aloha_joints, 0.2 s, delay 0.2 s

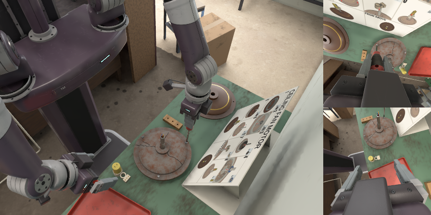R joints 22 14 59 88 51 45 -154, 369 -183 206, 4 58 -82, 100 -7 0, 94. L joints -9 32 32 84 0 32 15, 474 120 205, 0 0 -100, 9 -100 0, 33. Torso joints 864. Base. Camera 676 -288 865, -38 47 -80, 78 63 0
[-0.163, 0.565, 0.551, 1.461, 0.001, 0.562, 0.255, 0.35, 0.388, 0.241, 1.036, 1.529, 0.897, 0.777, -2.684, 1.00, 0.864, 0.000, 0.000, 0.000]

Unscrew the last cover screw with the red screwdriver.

[-0.173, 0.557, 0.553, 1.469, 0.000, 0.562, -0.375, 0.25, 0.388, 0.241, 1.036, 1.529, 0.897, 0.777, -2.684, 1.00, 0.864, 0.000, 0.000, 0.000]
